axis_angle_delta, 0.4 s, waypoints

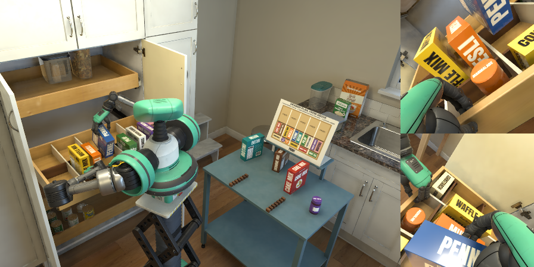R 528 -158 1172, 0 -8 -100, 37 92 -7, 47, tips 15 14 124, 24 75 125, 8 76 125, -10 43 56, -22 41 51. L 433 34 978, 16 -6 -99, -93 34 -17, 9, tips 16 -37 124, 23 -61 125, 8 -61 124, -10 -40 61, -21 -40 55. Base. Camera -735 1046 2153, 40 -77 -50, -88 -48 4

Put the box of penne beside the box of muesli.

right position: 0.0 0.0 0.2; rotation: -0.34 -0.51 0.79 0.7; gripper: 3.3; thumb: 0.6 4.5 -1.5; index: -0.2 -2.1 -0.5; middle: -0.2 -2.3 -1.0; ring: 0.0 0.0 0.0; little: 0.0 0.0 0.0
left position: -0.9 0.2 0.1; rotation: -0.37 -0.86 -0.34 0.2; gripper: 0.0; thumb: 0.5 -3.7 -2.1; index: -0.3 2.0 -0.9; middle: -0.3 1.8 -1.0; ring: 0.0 -0.1 -0.4; little: 0.0 -0.1 -0.3
base: 0.0 0.0 0.0
